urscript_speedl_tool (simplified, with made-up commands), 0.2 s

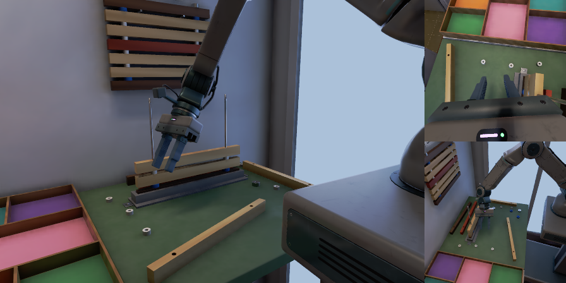R -118 192 634, -36 84 -39, -73 0 68, 38. Base. Camera 315, 0 21 98, 100 1 0

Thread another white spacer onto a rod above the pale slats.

speedl(in_tool([0.085, -0.085, 0.212, 0.31, 0.36, -0.48]), a=5)
rq_move(166)
set_base([0.000, 0.000, 0.00])
